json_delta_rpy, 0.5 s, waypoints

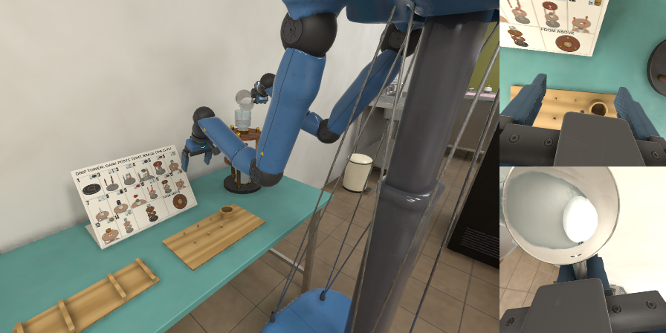R 692 -162 446, 81 -38 -45, 41 -19 89, 15. L 565 258 245, 38 2 -93, 6 -100 0, 94. Base. Camera -312 683 662, 71 -57 -41, -62 -78 1

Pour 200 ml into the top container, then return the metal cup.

{"right": {"position": {"x": -2.5, "y": 2.1, "z": 2.8}, "rotation": {"roll": -2.8, "pitch": -2.5, "yaw": 0.0}, "grip": 0.00}, "left": {"position": {"x": -0.3, "y": 0.0, "z": 0.3}}}
